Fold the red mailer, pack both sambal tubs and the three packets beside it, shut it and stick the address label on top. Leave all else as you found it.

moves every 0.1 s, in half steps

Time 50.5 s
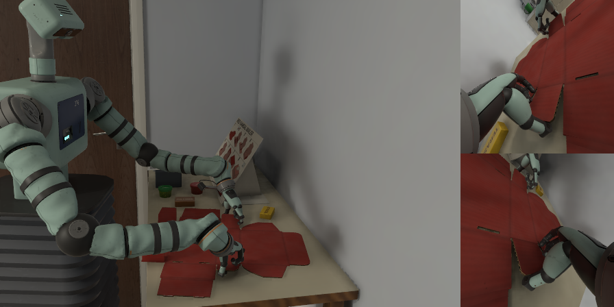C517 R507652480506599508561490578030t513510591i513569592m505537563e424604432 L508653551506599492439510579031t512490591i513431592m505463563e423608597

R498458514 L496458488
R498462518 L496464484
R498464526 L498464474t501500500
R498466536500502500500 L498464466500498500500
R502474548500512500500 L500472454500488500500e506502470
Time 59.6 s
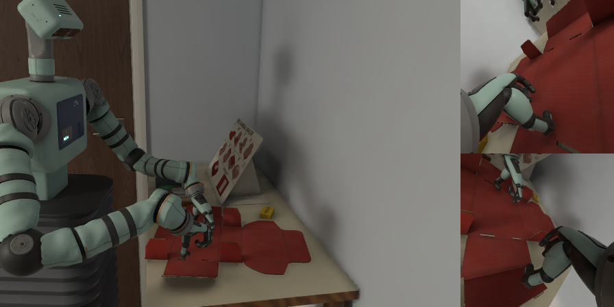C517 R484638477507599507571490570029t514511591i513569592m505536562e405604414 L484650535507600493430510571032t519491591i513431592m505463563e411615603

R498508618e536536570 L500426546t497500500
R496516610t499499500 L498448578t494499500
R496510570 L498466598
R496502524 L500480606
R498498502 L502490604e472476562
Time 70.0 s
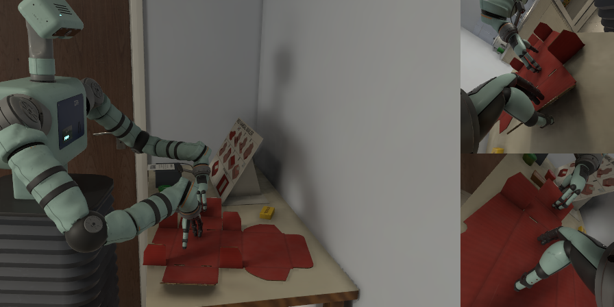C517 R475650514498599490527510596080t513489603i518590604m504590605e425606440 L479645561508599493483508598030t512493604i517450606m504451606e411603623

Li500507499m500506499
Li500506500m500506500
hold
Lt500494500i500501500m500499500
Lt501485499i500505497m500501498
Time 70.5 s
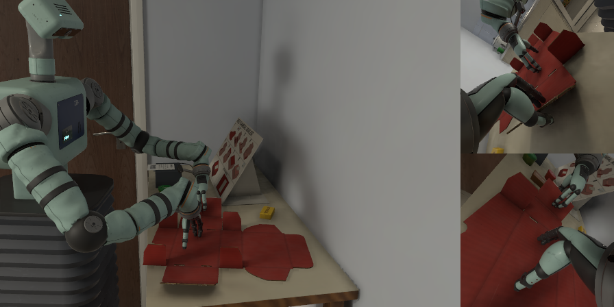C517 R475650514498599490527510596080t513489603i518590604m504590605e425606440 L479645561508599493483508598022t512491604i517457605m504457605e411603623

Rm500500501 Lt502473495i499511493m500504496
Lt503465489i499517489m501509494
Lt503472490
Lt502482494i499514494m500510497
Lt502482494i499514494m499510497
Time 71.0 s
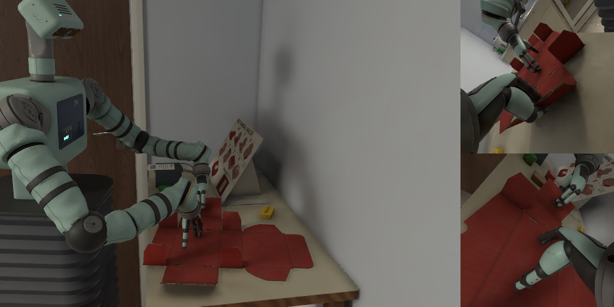C517 R475650514498599490527510596080t513489603i518590604m503590605e425606440 L479645561509599493483509598000t513474602i517464602m506461603e411603623

L500484494504500500500t502480493i498516493m499511497
L500464482508500500500t503476490i498517490m499511495
L500452470512500500500t504474489i498517489m500511494
L498448462518500500500t504469487i497517489m501511494
Rm501499501 L498448454518500500500t504469486i497516489e546476480
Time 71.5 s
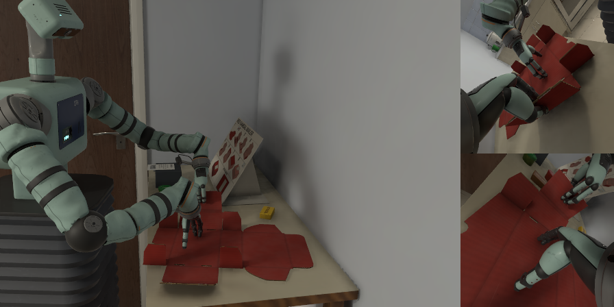C517 R475650514498599490527510596080t513489603i518590604m503590605e425606440 L479635554508600504483498598000t513475603i517466602m504463604e418599623

L498452448514500500500e544482472
L498460446510500500500
L498470448506500500500
L500480460t505470486m501511492
Rm500498501 L500486478
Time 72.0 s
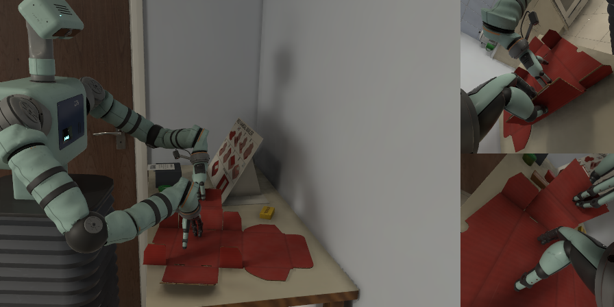C517 R476650514498599490527510596080t513489603i518590604m504591605e426606440 L480628542508599510483491598000t512475603i517466602m504463605e428595615

L498490492500500498500
L498492498
hold
Rm501497501
Lm501513491
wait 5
Rm501496500
Lt505475490i497514491m501511492
Lt502490497i499505497m500504497
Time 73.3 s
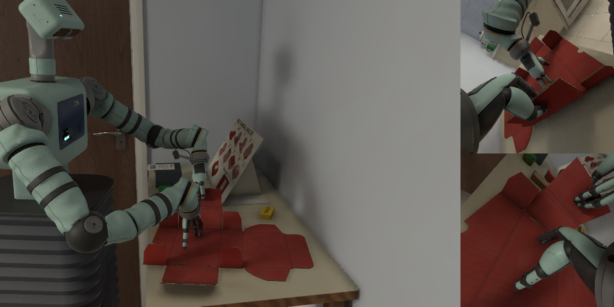C517 R475650514498599490527510596080t513489603i518590604m503590604e426606440 L480627542509599510483492598000t513475603i517466603m504463605e428595615

Rm501496501 Lt500501500i500499500m500499500
Lm500499500
Rm501497502 Lt500501500i500499501m501499500
Lt500501500i500498501m500498500
Lt500504500i500494501m500494500
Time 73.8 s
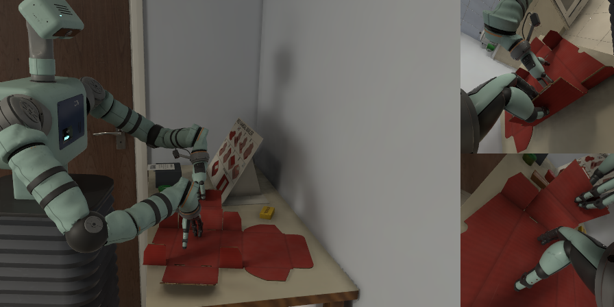C517 R475650514498599490527510596080t513489603i518590604m503590605e426606440 L480627542509599510483492598004t512478604i517463604m504460605e428595615

Lt500509500i500482501m500484500
Lt500516500i500479502m500481500
Lt501519499i500480501m500480500
Lt501516499i500485500m500486500
Lt501511499i500491500
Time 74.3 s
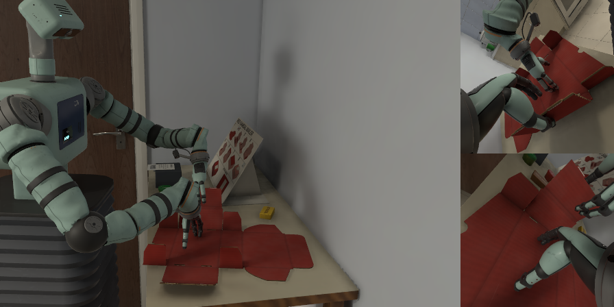C517 R475650514498599490527510596080t513489603i518590604m503590605e426606440 L480627542509599510483491598049t513499603i518438605m503436605e428595615

R498500496498500502500t500507501i500494501m501495501 L498494502t501505500
R510470482508500498500t500510501i500489501m500491500 L502462518490500500500t501501500
R524436466518500494500i500486501m500488500 L506432530480500502500t501505500i500491500m500492500
R520424450516500496500t500507500i500494500m499489499 L504452494484496506500t499501501m500492500
R510428434508498498500t500506500i500495500m500495500 L500494444494492512500t499499501
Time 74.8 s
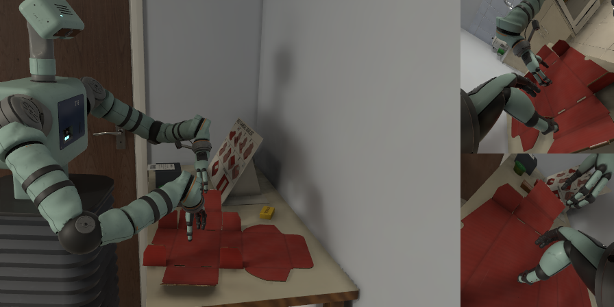C517 R479638506500600500527500596064t513500604i518577605m503577605e425603432 L481618542506600500481501598064t513505604i518428605m503428605e428592618

R504434420502494500500t500504500i500498500m500499500e494466444 L498520418500490512500t499495501
R502438414500494502500t500511500i500492500m500498500 L496532414500490508500t500494500
R500450412504494500500t500502500i500499500m500498500 L494540418500492504500t500494500e508530432
R496468410506496498500i500501500 L492546426500494500500t500495500
R494498408512496496500 L490554430502496500500t500496500
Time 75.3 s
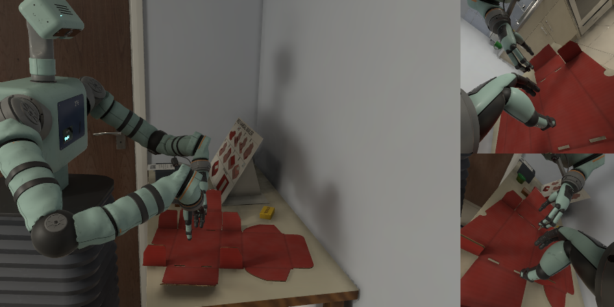C517 R480627482502600504523495597056t513506604i518574605m503575605e420594416 L480629520499600501474499597058t513497604i518427605m503427605e433597601

R496526408516496494500t500498500 L490562434506496500500
R500542410518496492500 L486568440514498502500
R502546410520498492500e450526492 L480568446518500504500
R498546410520498494500e460524498 L486560466512500502500
R496544416518496494500i500499500m500499500e472518502 L494548488
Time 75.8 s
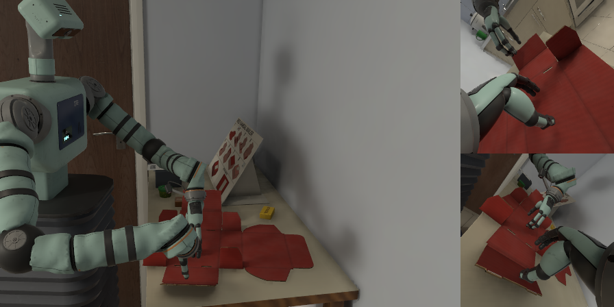C517 R481639457507597524519475595057t513505604i518575605m503575605e406599410 L477647506496599512473488596056t513495604i518427605m503427605e433601585

R496552452514498494500 L498534500500500498500
R496558496512500496500t500503500i500498500m500498500 L498522506
R498540528504500500500t500504500m500499500 L498510506
R500510544492500500500t500513500i500492500m500496500
R498484546472500502500t500504500i500496500m500496500
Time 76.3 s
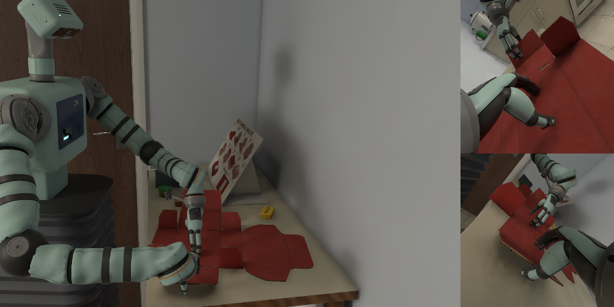C517 R481648460509596526518473595047t513511604i518570605m504572605e404605415 L477651506497599510473489596056t513495604i518427605m503427605e432602583

R494470540456500502500t500499500i500495500m500495500
R494474524468500500500t500496500i500495500m500495500 L498506504m500499501
R496488510488500500500m500495500
R498496504498500500500i500495500m500495500
Ri500495500m500495500
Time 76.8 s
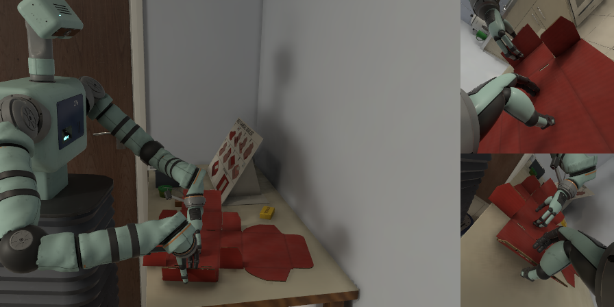C517 R480645463509599507518491598043t512508604i518563605m504564605e407601412 L477651506497599510473489596055t513495604i518427605m503427605e432603583

Ri500495500m500495500
Ri500495500m500495500 Lm500498501
Ri500495500m500495500 Li501499501
Ri500495500m500495500
Ri500495500m500495500
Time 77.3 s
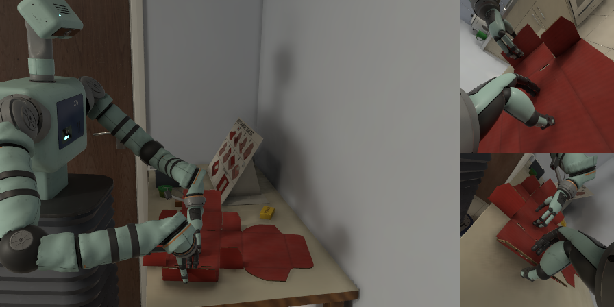C517 R480645463509599507517491598036t513508604i518556605m504557605e407601412 L477651506497599510473489596056t513495604i518427606m504427605e432603583

Ri500495500m500495500 Lm500498501
Ri500495500m500495500 Li500498500
Ri500495500m500495500 Lm500497501
Ri500494500m500495500
Ri500494500m500495500
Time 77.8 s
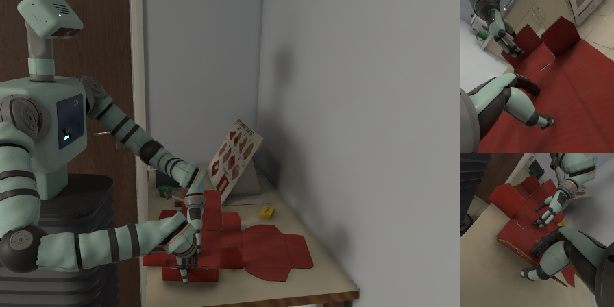C517 R480645463509599507517491598029t513508604i518549606m504550605e407601412 L477651506497599510473489596056t513495604i518427606m504427605e432603584

Ri500494500m500495500
Ri500494500m500495500
Rm500495500 Li500498499m500497500
Rt500510500i500495498m500498499
Rt501521497i499490495m500497497
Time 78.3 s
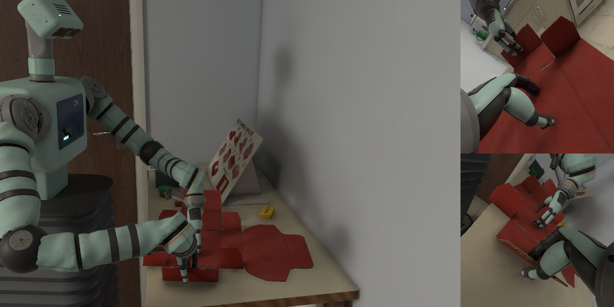C517 R480645463509599507517491598017t513511604i517539604m504543605e407601412 L477651506497599510473489596056t513495604i518427605m504427605e432603583

Rt502532492i498486491m500494495
Rt503533489i498486490m500492495 Lm500497501
R498494502t502518495i499489492m500495498
R498478512496500500500t502521492i497483489m501492498
R500460522492500500500t503522492m501491498
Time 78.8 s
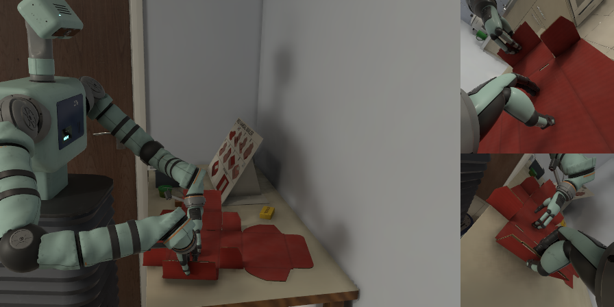C517 R480642465509599506518493598000t513525603i517534602m503538602e407600412 L477651506497599510473489596056t513495604i518426605m504427605e432603583

R500450534486500500500t503523491i497482489m501490497 Lm500496501
R500448542480500500500t504527489i497482488m501490495
R502450548482500500500t504528488 Li500498501
R502454552488500500500t504531487m501490494 Lm499496502
R502464552492500502500
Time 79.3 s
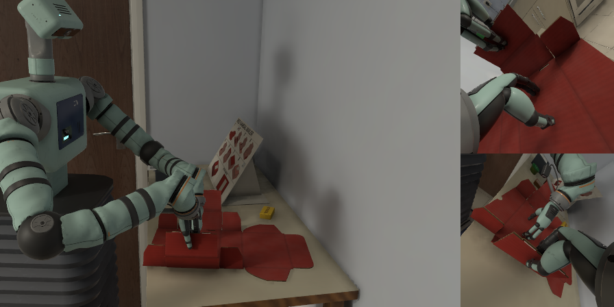C517 R480630476509599491518507598000t512525603i517533602m504536604e417594412 L477651506497599510473489596057t513495604i518426606m503426605e432603583

R502472550
R500480536498500500500 Lm500497501
R498488520m502488492
Li501499500
R498492504
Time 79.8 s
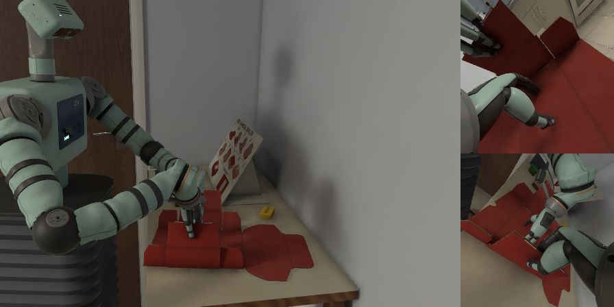C517 R480628482509599490517509598000t512525604i517534602m503537604e422592416 L478651506497599510473490596057t513495604i518426606m503426605e432603584

Li501500499
R498492502 Lm500497501
Rt504525491i497486491m502489493
Rt501510498i499494497m501496498 Li499500500
Rt500499500i500501500m500501500
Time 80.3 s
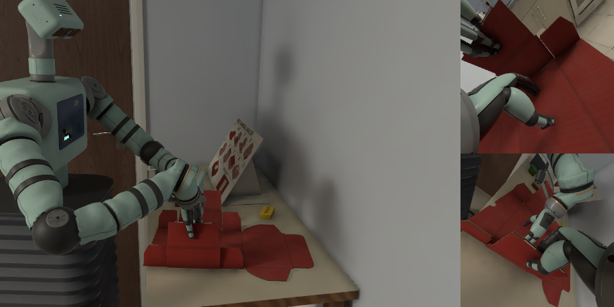C517 R480627482509599490517508598000t512524604i517535603m504537605e422592416 L478651506497599510473489596057t513495604i518426605m503426605e432603584

Rm500501500
Rt500499499i500501500m499502499 Li500501500
Rt500499499i500503501m499503499
Rt501497499i501508501m500507500
Rt501493500i501524502m500517502
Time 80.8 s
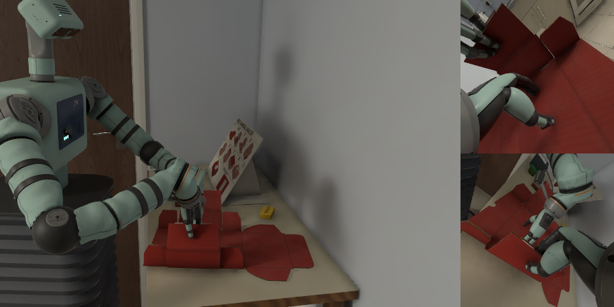C517 R480627482509599490518508598005t511520604i517535603m503541604e422592416 L477651506497599510473489596056t513495604i518426605m503426605e432603584

Rt501487500i501529501m500520501
Rt502483500i500523501m500520501
Rt502485500i500514501m500513500 Lm501498501
Rt501489499
R498492500502500500500t501495500m500503500 L498502506502500500500t500497500i500503500m500501501
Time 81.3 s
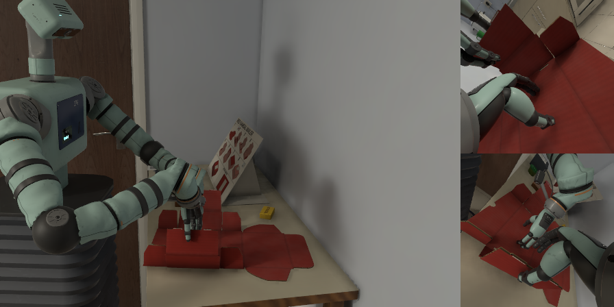C517 R480627482509599490518509598051t513500604i518565605m503564605e422592416 L478651506497599510473489596056t513495604i518426605m503426605e432603583

R502460480510498500500t501499500e492492486 L496472526492500488500t500494500i500506500m500508500
R500428462520496498500t500502501i500499500m500499500 L492436550480502472500i500506500m500512500
R468450478516498482500t499510501m500499500 L472424566484506464500t499495500i500506500m500507499
R430496506504500466500t499514501 L450434574496508464500t499495500i500505500m500505500e450516594
R412524518500500458500t499513500 L440442578502508464500i500505500
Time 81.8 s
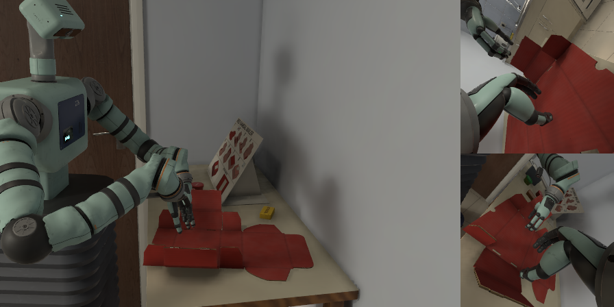C517 R472619479526597500516496599043t513508605i518564605m503564605e411593408 L471636521526597501477505597040t513488604i518435605m504436605e423606604

R414532520500498454500t500506500i500495500m500497500e382568500 L438450578502508464500t500496500m500502500
R428540518500498454500t500500499i499500500m501500500e374572518 L438466574502508460500
R440548516500500456500t500502500i500499500m500500499 L438486568502506456500t501489499i500507499m500504499
R446554516500500456500i500503500m500502500 L436516554502502452500t500499500i500501500m500501500
R452558514500500458500t500502500i500499500m500499500 L440540538502500452500t500493499i500505499m500503499
